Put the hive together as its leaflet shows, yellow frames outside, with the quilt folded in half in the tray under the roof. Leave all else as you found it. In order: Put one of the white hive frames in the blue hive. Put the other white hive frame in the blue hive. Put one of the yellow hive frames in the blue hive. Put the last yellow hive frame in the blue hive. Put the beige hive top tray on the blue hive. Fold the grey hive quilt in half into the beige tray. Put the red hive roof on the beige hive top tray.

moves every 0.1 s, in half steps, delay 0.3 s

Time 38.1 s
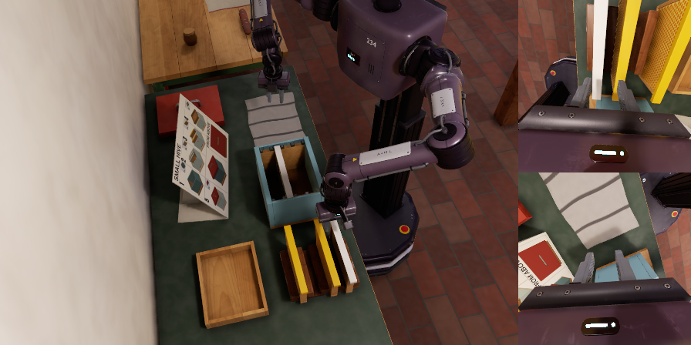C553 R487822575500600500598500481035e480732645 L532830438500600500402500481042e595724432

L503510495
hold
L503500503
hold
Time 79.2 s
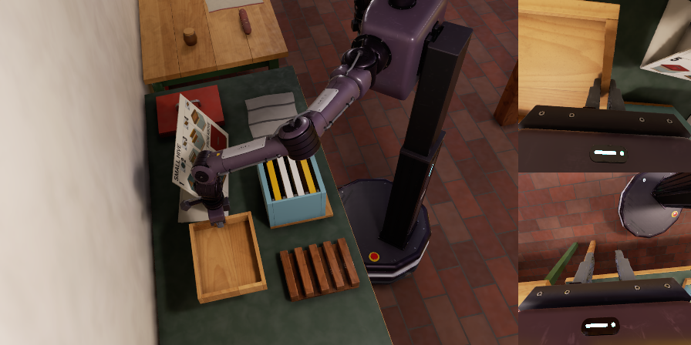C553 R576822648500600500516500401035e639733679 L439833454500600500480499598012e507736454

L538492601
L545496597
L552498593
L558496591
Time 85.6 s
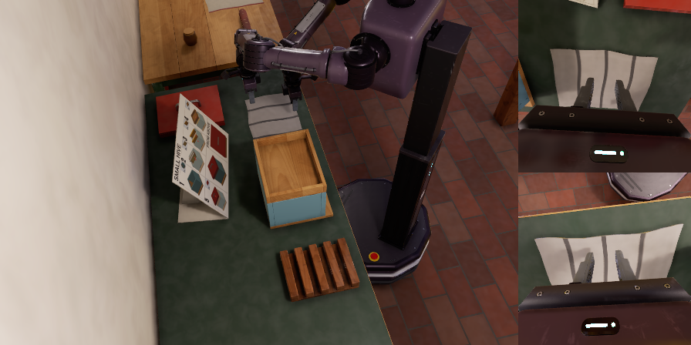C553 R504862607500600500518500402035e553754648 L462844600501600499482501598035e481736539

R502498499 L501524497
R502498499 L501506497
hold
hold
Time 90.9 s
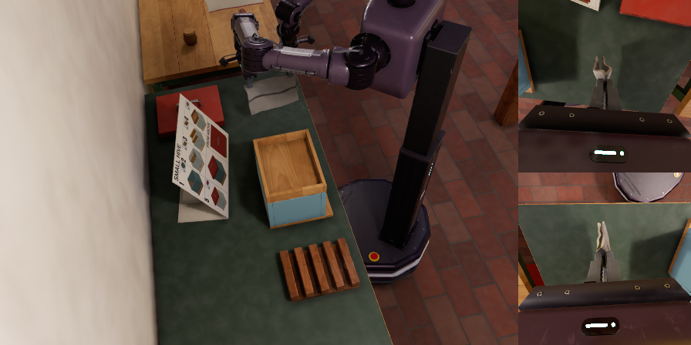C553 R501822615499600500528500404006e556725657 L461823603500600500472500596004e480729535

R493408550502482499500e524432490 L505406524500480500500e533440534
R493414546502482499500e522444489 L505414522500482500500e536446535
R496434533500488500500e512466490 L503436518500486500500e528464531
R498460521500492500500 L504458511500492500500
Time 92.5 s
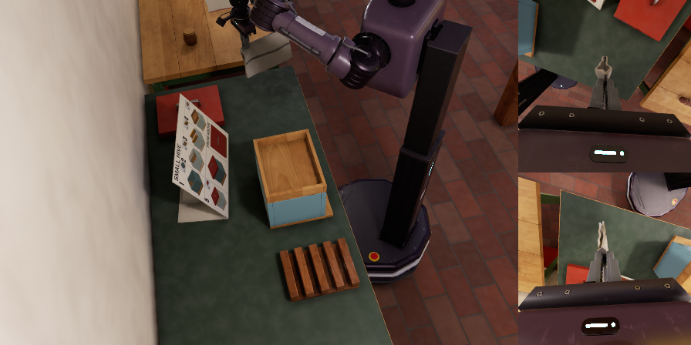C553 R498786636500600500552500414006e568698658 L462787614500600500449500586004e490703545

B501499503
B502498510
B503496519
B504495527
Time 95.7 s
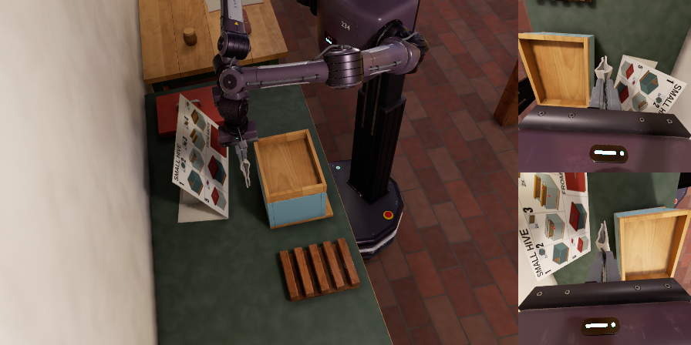C553 R455786523500600500599500516005e460698596 L462787481500600500401500483004e537703482

hold
hold
hold
R504512499 L506512498
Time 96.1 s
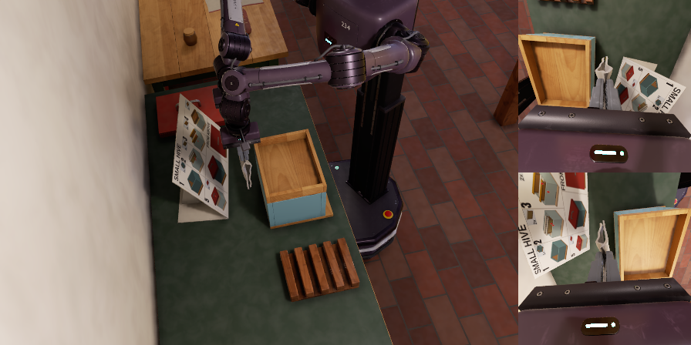C553 R455786522500600500598500517005e460698595 L463786480500600500402500482004e538702482

R507528496 L509528495
R515548493500498500500 L517548493500498500500
R523558493 L525558494
R540554500 L542554500
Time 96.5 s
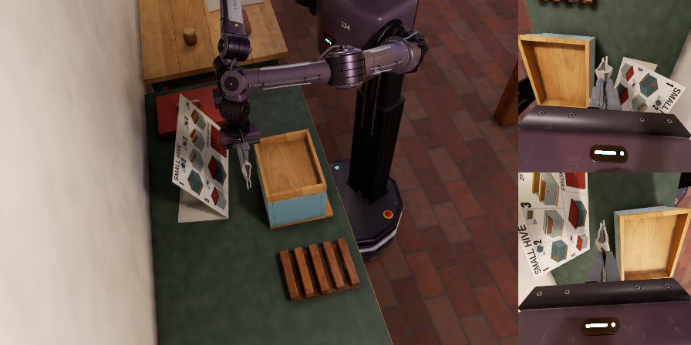C553 R455787521500600500598500517005e460699595 L463788480500600500402500482004e538703482

R555542508 L555542508501498502500
R560536513 L563536514
R561534514e502514485 L565536513
R560536513 L560538513
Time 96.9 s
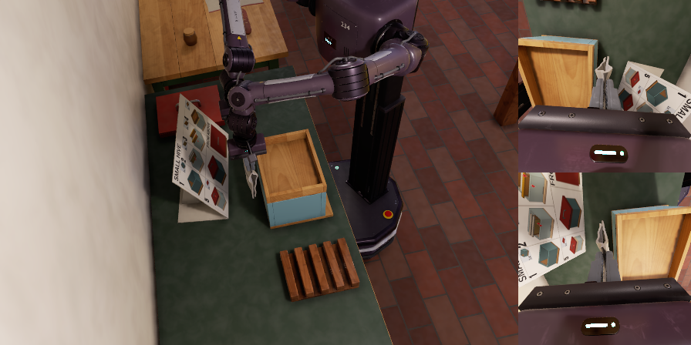C553 R460799520501600500598499518005e458705591 L468799479500600500402500482004e541708476

R559538513 L558538511
R556540512500498500500 L556538512e529512478
R554538512 L556538512e528512481
R552534513 L554536512e522514485
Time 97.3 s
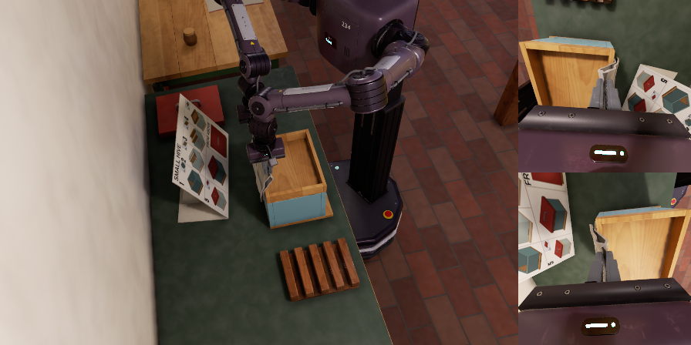C553 R473807523500600500598500518005e458708590 L482808482499600500402499481004e550711468

R550534512 L550532512
R547534510 L547532510
R545534511 L547534510
R545534511 L547534510
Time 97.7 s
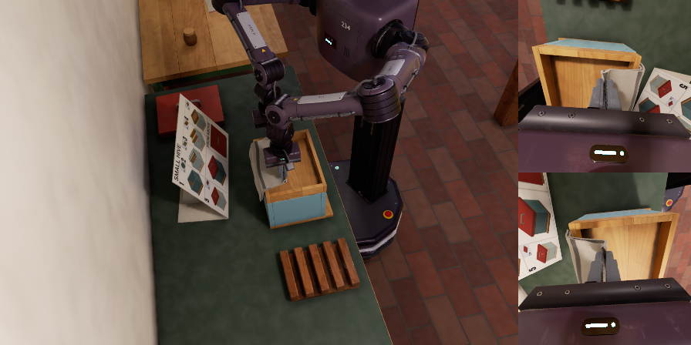C553 R485816525500600500598500519005e458713586 L493816484499600500402500481004e558714463

R545532511 L545534509
R541530510 L541530510
R537524510 L537524510
R533522511500500500500e512512479 L535520510
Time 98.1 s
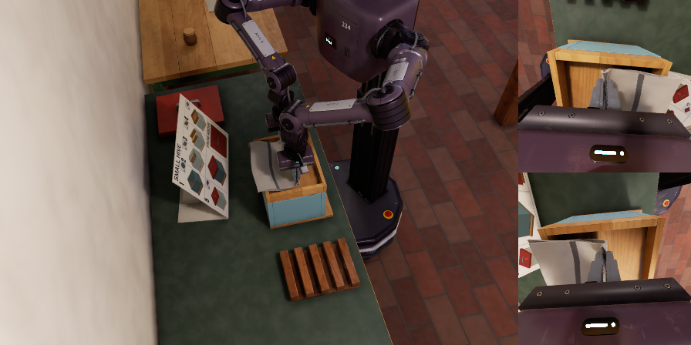C553 R495824526500600500598500519005e459719581 L504824486499600500402499481004e563717460

R532520509 L532518509e522528489
R527516506 L527516506
R523512507 L523514506
R513506507 L513506507
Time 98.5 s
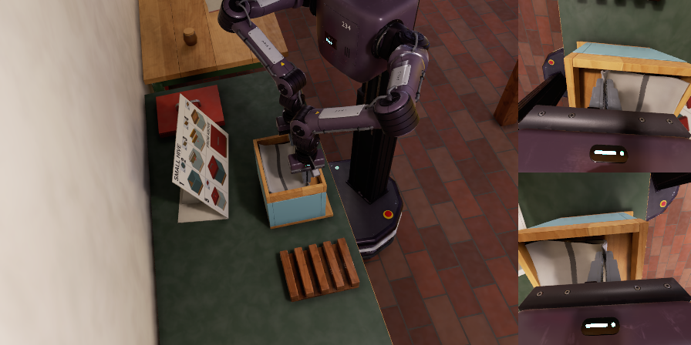C553 R503830528500600500598500519005e462723576 L512830487499600500402500481004e567721458

R504502505
hold
hold
hold
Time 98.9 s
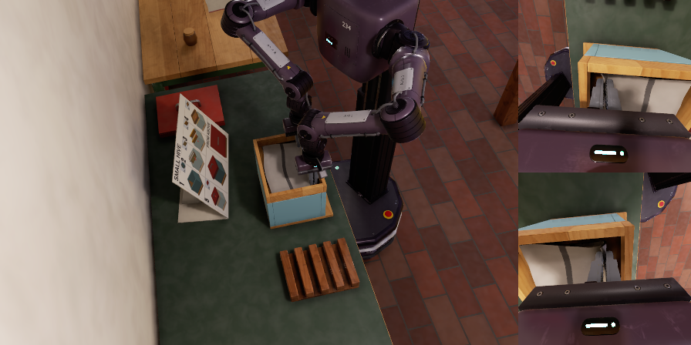C553 R508833529500600500598500518005e463725574 L517833488499600500402499481004e571724456

hold
L500500500
L498500501
hold
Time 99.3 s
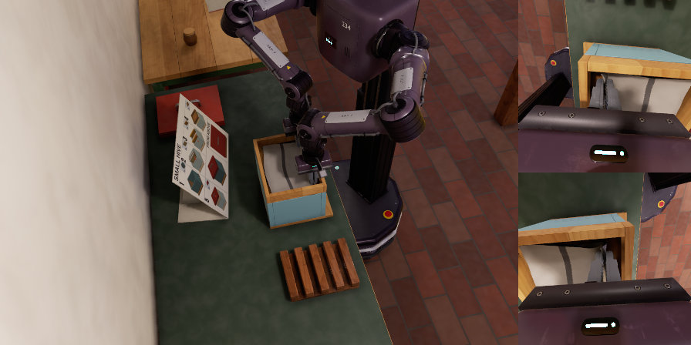C553 R508833529500600500598500518005e463725574 L517833488500600500402500481004e571724456

hold
hold
R501498502500500500513 L501496502500500500514
hold
R501496504 L501496502
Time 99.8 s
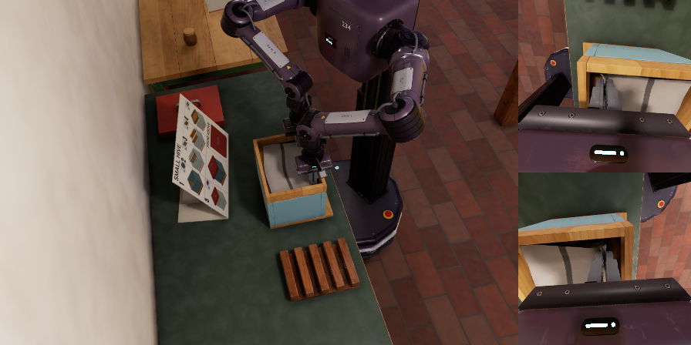C553 R508833529500600500598500518005e463725574 L516833488500600500402500481004e571725456

L501496504
hold
R501496502 L501496504
R501494502 L501494502
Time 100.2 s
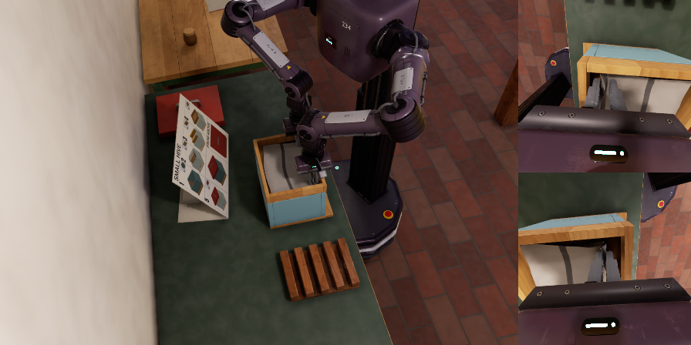C553 R508832529500600500598500518013e463725574 L516833488500600500402500482018e571724456

R501492502 L501492502
R501484504 L501484504
R499470504 L499470504
R494452502 L494452502
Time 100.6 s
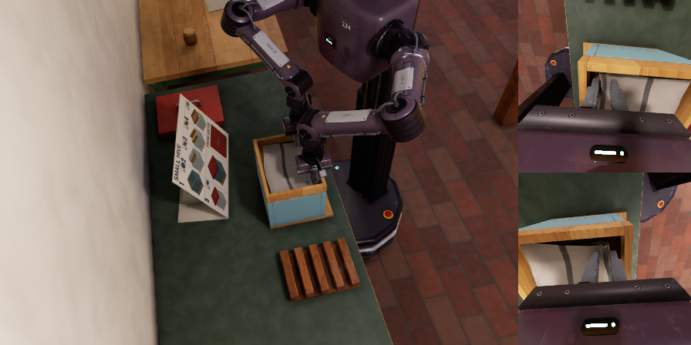C553 R508832529500600500598500518018e463725574 L516832488500600500402500481018e571724456

R488438502 L488436502
R485424500 L484424501
R481420500e498450526 L481420500e500460508
R485438500 L485438498
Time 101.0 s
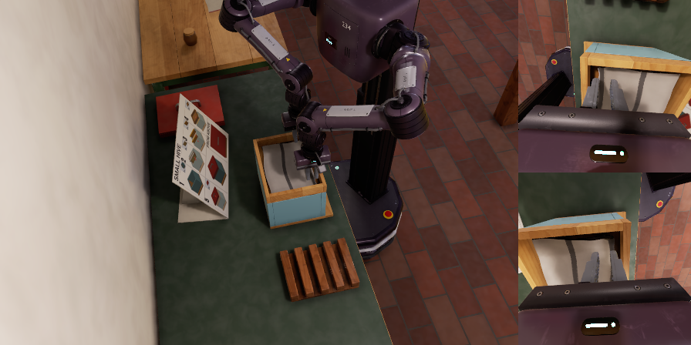C553 R507824529500600500598500519018e462721576 L515824487499600500402500481018e573721456

R490460501 L492460500
R496482501 L496480501
hold
hold
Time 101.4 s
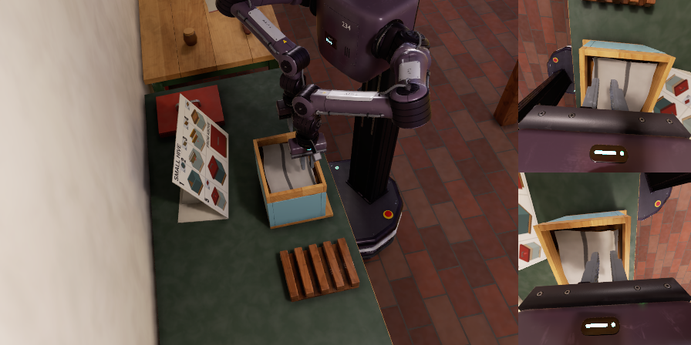C553 R504809528500600500598500519018e461712581 L512810487499600500402499481018e574714457

R501498502
hold
hold
L500498506
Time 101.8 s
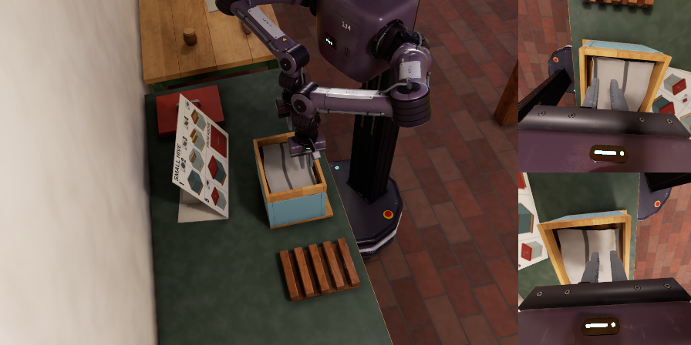C553 R503808528500600500598500519018e461710582 L511808487500600500402500481018e574713458

hold
hold
hold
R492504515500496500524 L505500488500500500517
R480512531500488500500 L507498469
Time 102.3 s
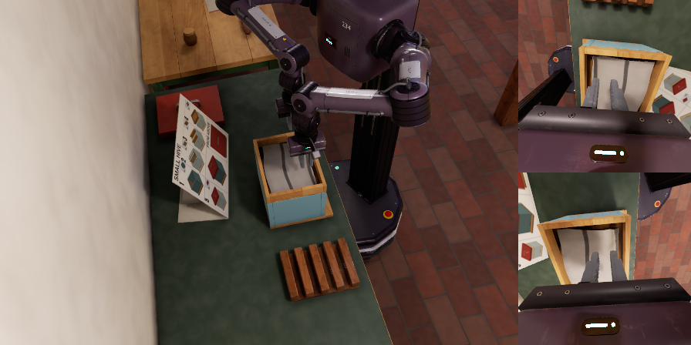C553 R503808528500600500598500519018e461710582 L511808487500600500402500481018e574713458

R464520553500480500500 L511498440
R449528572500474500500 L514498416
R443532580500470500500e467504577 L516496403500498500500e534502496
R442534583500468500500e473502582 L517496400e529500497
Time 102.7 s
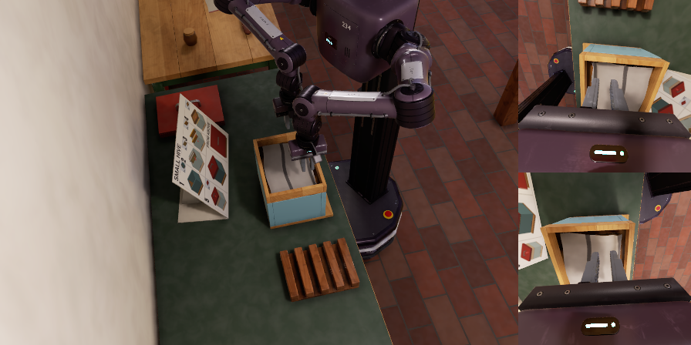C553 R500810532500600500597500525018e459711584 L512808482500600500402500482018e576713457

R441534585500468500500e477506587 L518498398e520502498
R440532584500468500500e482508589 L519498400
R440532582500466500500e483524600 L518496402
R440532582500466500500e487550607 L516496409497498499500
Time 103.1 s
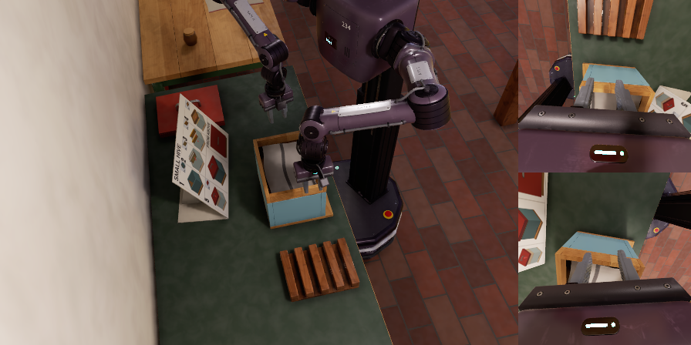C553 R487817549500600500589500546042e452712601 L516808460500600501402500481035e585714456

R436534583500468500500e497556610 L512496431
R432534578500468500500e507550605 L508498458
R430534576501466502500e516548600 L505498482
R428532573501466502500e522538585
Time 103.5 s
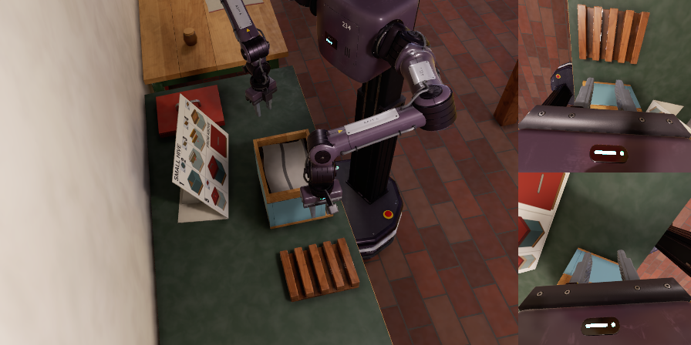C553 R474824566501600500574500567042e449718624 L519808438500600501402500480035e588715456

R425532569500468500500e524524570
R423530564500470500500e524524557 Le492502500
R421530562501472502500
R420532560501472502500
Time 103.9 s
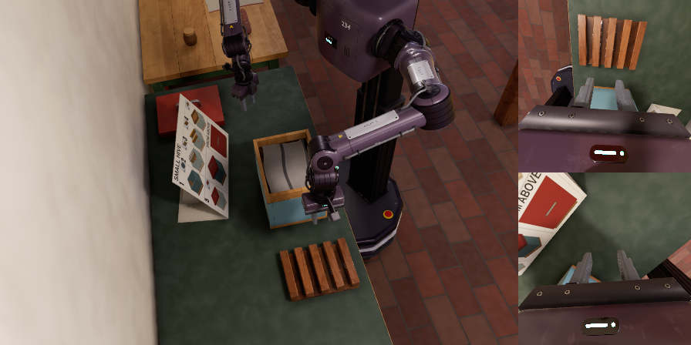C553 R458832583500600500556500583042e452728646 L520808435500600500402500480035e588715456

R417528555498470501500e510514520 Le494498500
R417528555500470500500e504512505
R414528552501472502500e498508492
R413528550501472502500
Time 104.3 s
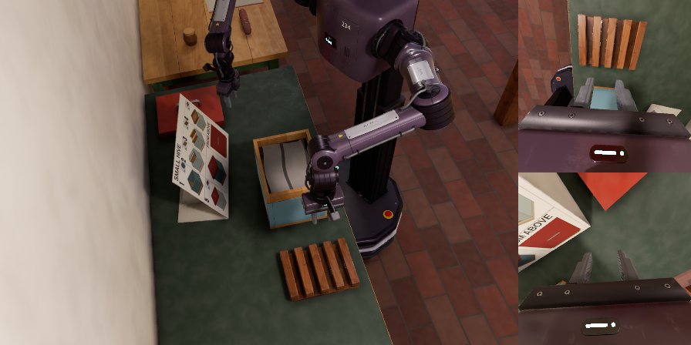C553 R439839596500600500536500593042e457732657 L520808435500600500402500480035e588715456

R412528548500472500500
R412526548498472501500
R413526550499472503500
R413526550501472502500
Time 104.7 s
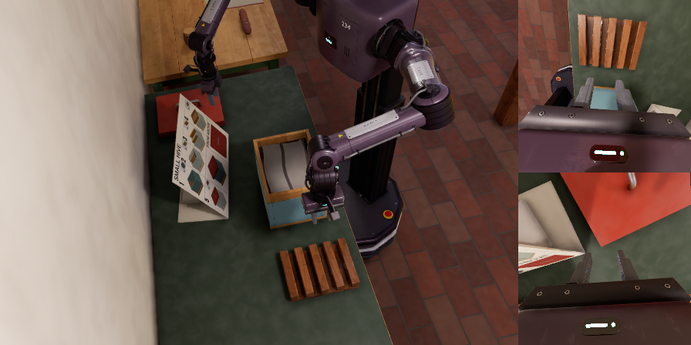C553 R420846607500600500515500599042e457734657 L520808435500600500402500480035e588715456

R416526547501472502500
R421524543501474502500e480542437
R439516534501480502500e487544445
R463512524501488502500
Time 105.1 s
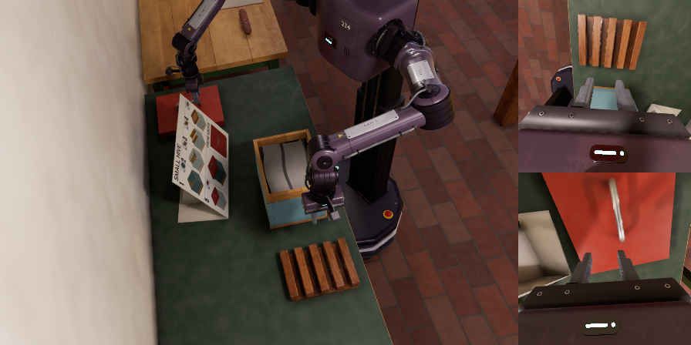C553 R400852618501600500494500600042e453737649 L520808435500600500402500480035e588715456

R485504511
hold
hold
R503496501500500500500
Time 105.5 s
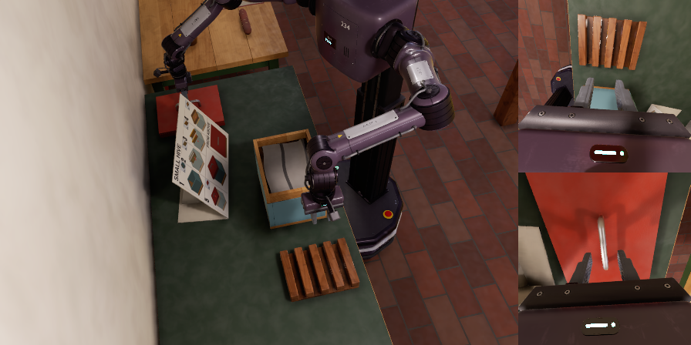C553 R388857624500600500481500598042e451745639 L520808435500600500402500480035e588715456

hold
hold
hold
hold
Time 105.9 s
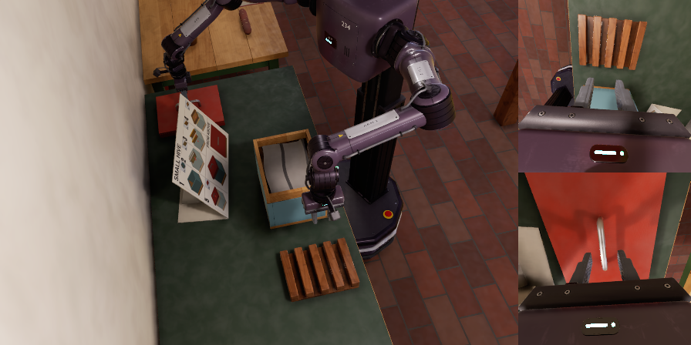C553 R388856624500600500481500598042e451745638 L520808435500600500402500480035e588715456

R506496500 L504498499
R508496498
L504500499
hold
hold
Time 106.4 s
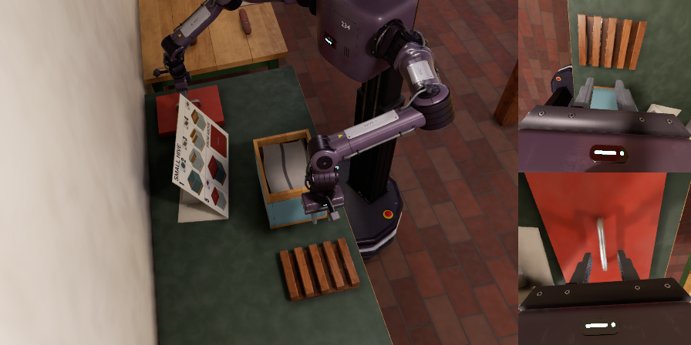C553 R388856624500600500481500598042e451745638 L520808435500600500402500480035e588715456

hold
R504512501
R504528499
R503542497
R505548496
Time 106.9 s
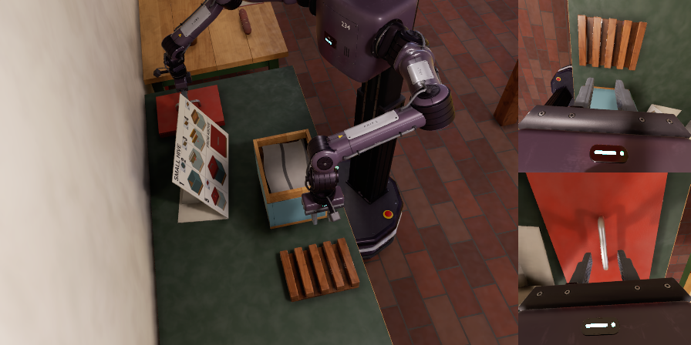C553 R388856624500600500481500598042e451745638 L520808434500600500402500480035e588715456

R506542498
R504530499
R503514501 L504498501
hold
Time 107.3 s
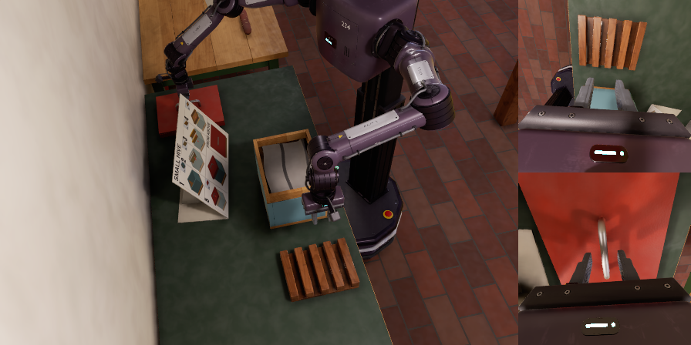C553 R388865623500600500481500598042e451752633 L520808434500600500402500480035e588715456

hold
R504496501500500500460
R504496501500500500460
R504498501500500500460
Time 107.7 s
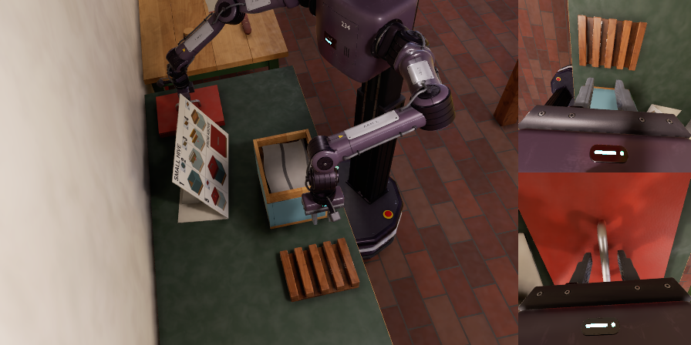C553 R388869623500600500481500598042e451756630 L520808434500600500402500480035e588715456

R504498501
R504498501501500502470
hold
hold
hold
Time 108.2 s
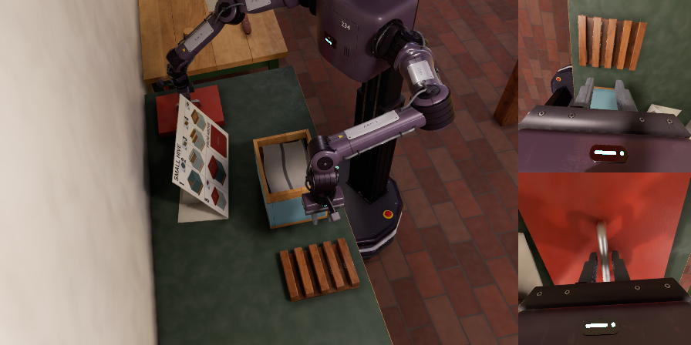C553 R388869623500600500481500598016e452756630 L520808434500600500402500480035e588715456

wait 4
R506480498
R506460498
R501428502498500501500
R503402503
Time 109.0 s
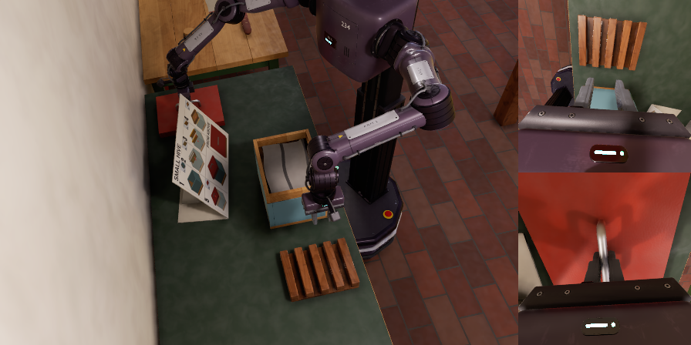C553 R388869624500600500481500598011e451756630 L520808434500600500402500480035e588715456

R504388501
R504386501
R504388499
R504388499
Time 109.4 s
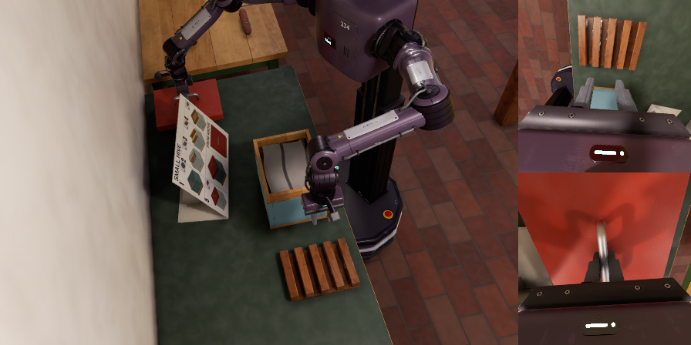C553 R388856624500600500481500598011e451745639 L520808434500600500402500480035e588715456

R504388499
R504388499
R506388492e502460499
R507390481e500458492
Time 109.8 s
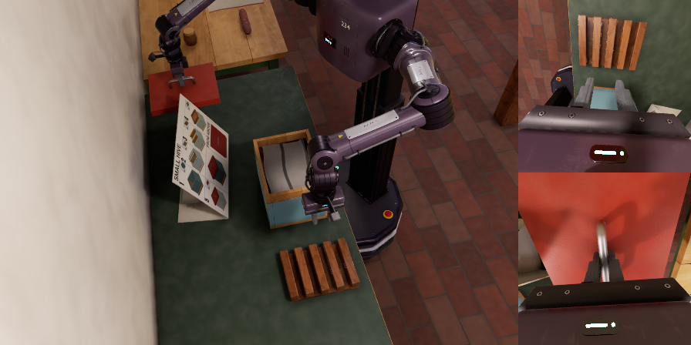C553 R388833624500600500481500598011e453733649 L520808434500600500402500480035e588715456

R514398464e498462486
R521408445e498458480
R527426425e494454468
R531448411e488460455
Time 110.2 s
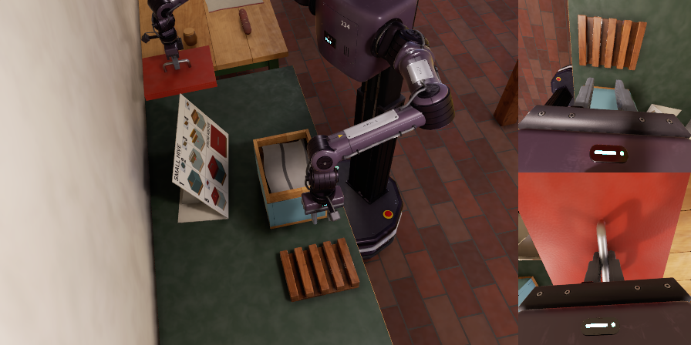C553 R389809622500600500481500598011e455724652 L520808435500600500402500480035e588714456

R535472403e486470450
R536486399e487474445
R536492399e485480440
R536492399500500500500e486484435
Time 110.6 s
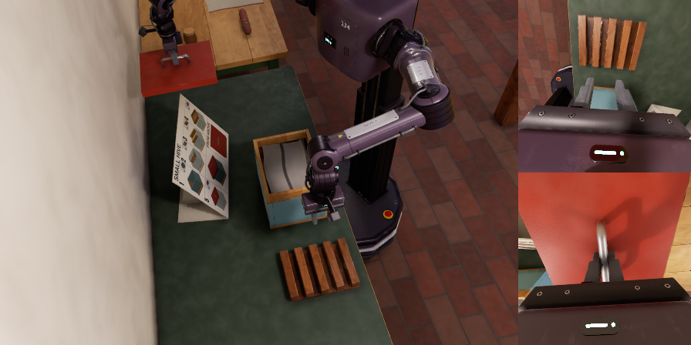C553 R394794607500600500481500598011e455715648 L520808434500600500402500480035e588715456

R536496399500508500500e487490431
R536496401498518501500e489486426
R535494403498528501500e493488425
R534494408500532500500e495496424
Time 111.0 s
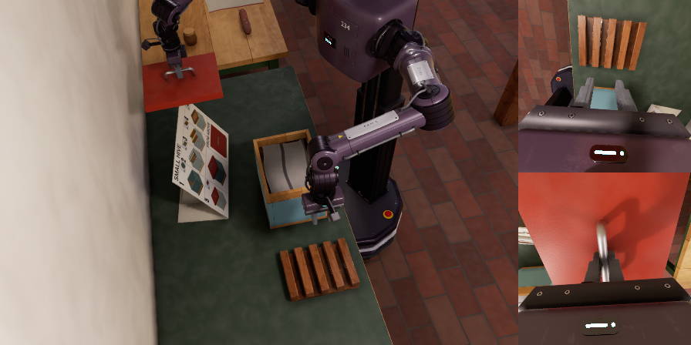C553 R401793584500600500482500598011e452711637 L520808434500600500402500480035e588715456

R542496412500534500500e500492427
R552494417498534501500e503492436
R563494426498532501500e506490446
R570496436500532500500e508490451
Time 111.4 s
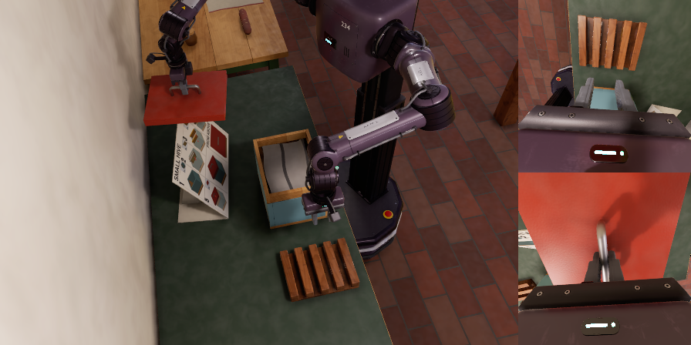C553 R408793563500600500501500600011e451709622 L520808434500600500402500480035e588715456

R569494447500532500500e506494460
R566496456500534500500e508492466
R567496460500534500500e509490470
R572496461500534500500e508496466
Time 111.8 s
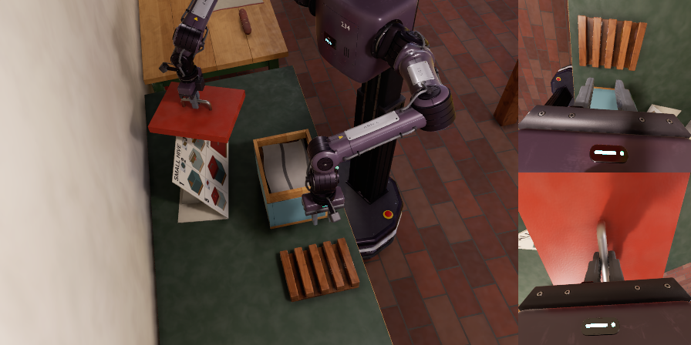C553 R421793545500600500527500596011e452706612 L520808434500600500402500480035e588715456

R579494459498536501500e510492465
R586496461498536501500e513488462
R590496459500534500500e514492458
R592496461499534498500e519490452
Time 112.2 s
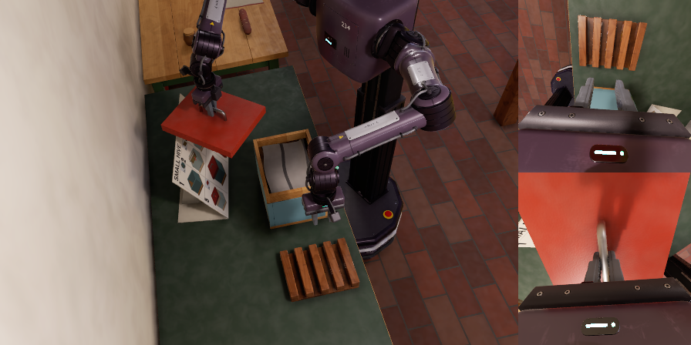C553 R436793535500600500552500585011e454704606 L520808434500600500402500480035e588715456

R592496461499534498500e522492449
R591496461500534500500e519502448
R592496461500536500500e525498444
R589498462498536501500e531492444
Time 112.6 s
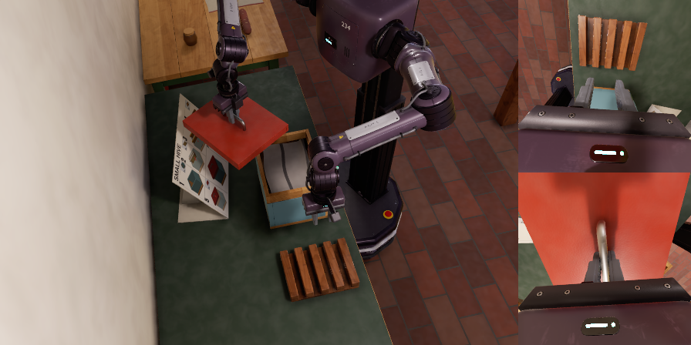C553 R456793526500600500574500568011e457702598 L520808434500600500402500480035e588715456

R583502464498534501500e528502447
R576506468499534498500e524514449
R565514473499534498500
R558524478500530500500
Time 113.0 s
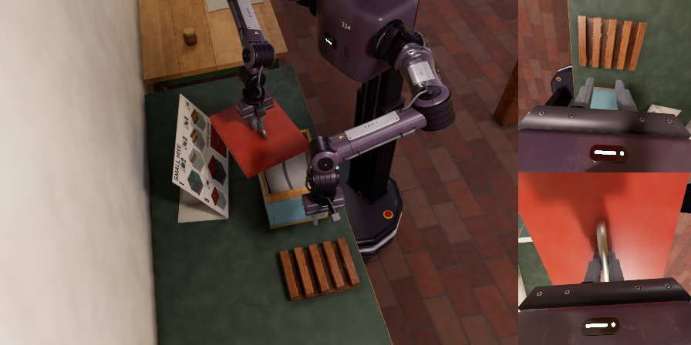C553 R476793516499600500589501545011e463701587 L520808434500600500402500480035e588715456

R552546480500516500500
R547564481
R529558491
R512538498
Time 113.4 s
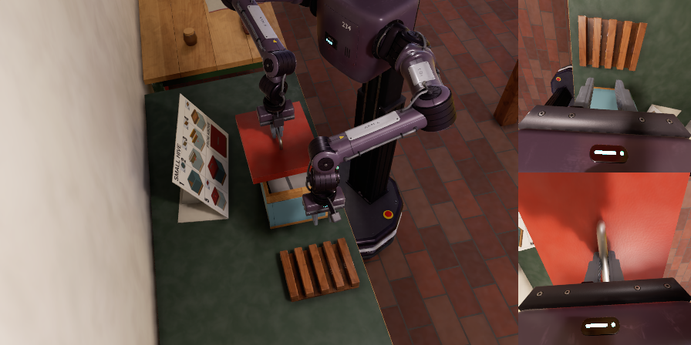C553 R491797509500600500598500520011e467705577 L520808434500600500402500480035e588715456

R502516506
hold
hold
hold
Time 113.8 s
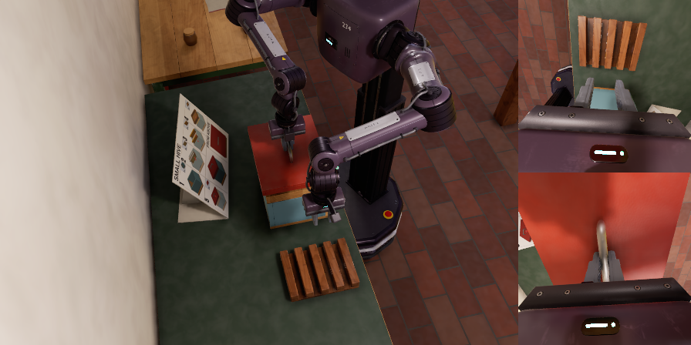C553 R497810506500600500598500519011e469713570 L520808434500600500402500480035e588715456

hold
R501496502
R501504502
R499516504500502500500e504508492
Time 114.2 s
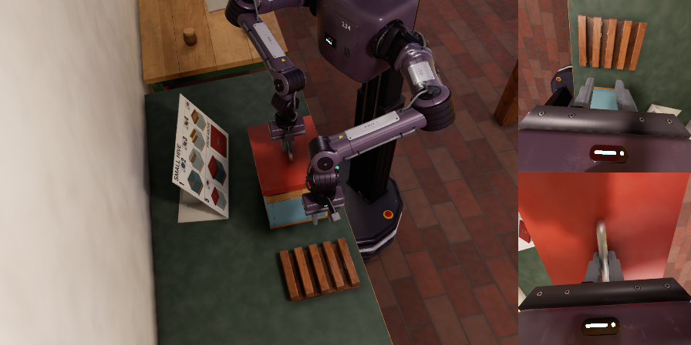C553 R497810506500600500598500519011e469713570 L520808434500600500402500480035e588715456

R499524504e505512490
R499526503e503516491
R501524502e503518491
R501522504e502516493
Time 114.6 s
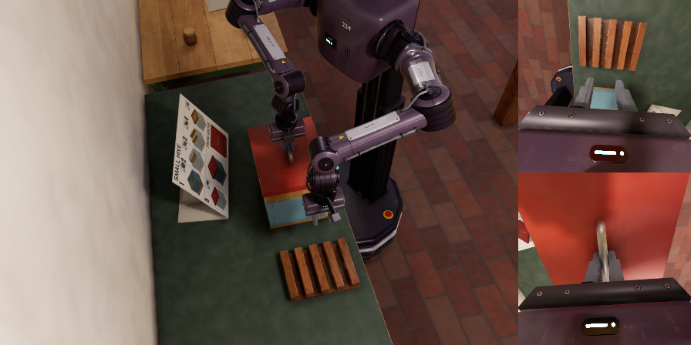C553 R497813506500600500598500518011e469714569 L520808434500600500402500480035e588715456

R501522504e502516493
R501520504e504514492
R501512504e503510495
Re501504497
